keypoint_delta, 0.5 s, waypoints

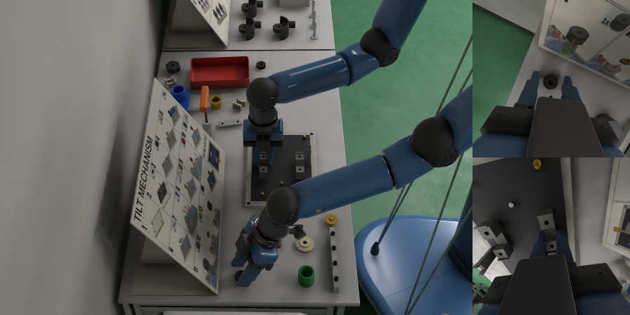R 19 1256 1140, 0 100 0, -100 0 4, 20. L -39 1263 816, -42 90 -9, -22 0 98, 43. Base. Camera 1286, -3 74 68, 100 4 0

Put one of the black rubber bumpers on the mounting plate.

R500500500517499500487500501 L500504501507500474495500525 B500500500
